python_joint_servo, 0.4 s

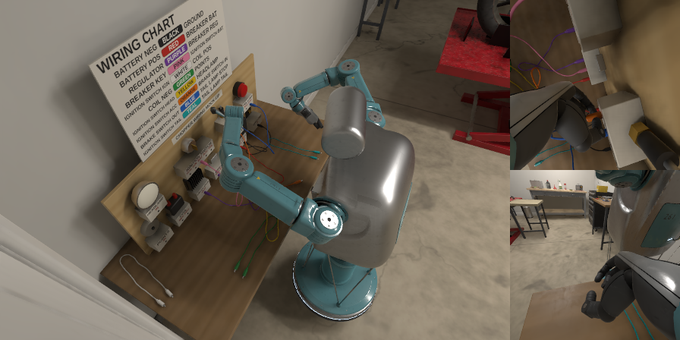R joints 116 61 -118 104 -61 111 90, 331 -390 919, -27 -51 -82, -82 57 -8, 11, tips 18 29 106, 18 66 107, 6 44 74. L joints 119 6 -102 70 -77 63 0, 622 -78 1028, 46 -74 -49, 12 -49 86, 0, tips 17 -35 106, 19 -56 108, 6 -45 62. Torso joints 230. Base. Camera 15 678 1927, 35 -52 -78, -87 -49 -6
right.servo_j([2.021, 1.069, -2.066, 1.815, -1.058, 1.932, 1.569])
right.gripper.move(0.011)
right.move_thumb(0.018, 0.029, 0.106)
right.move_index(0.018, 0.066, 0.107)
right.move_middle(0.006, 0.044, 0.074)
left.servo_j([2.083, 0.099, -1.781, 1.229, -1.348, 1.107, -0.002])
left.gripper.move(0.000)
left.move_thumb(0.017, -0.035, 0.106)
left.move_index(0.019, -0.056, 0.108)
left.move_middle(0.006, -0.045, 0.062)
torso.move(0.230)
base.move(0.000, 0.000, 0.000)

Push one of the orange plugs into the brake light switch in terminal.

right.servo_j([2.021, 1.070, -2.066, 1.817, -1.059, 1.932, 1.570])
right.move_middle(0.006, 0.043, 0.074)
left.servo_j([2.086, 0.100, -1.782, 1.240, -1.350, 1.105, 0.009])
left.move_thumb(0.018, -0.042, 0.103)
left.move_index(0.020, -0.051, 0.105)
left.move_middle(0.006, -0.045, 0.063)
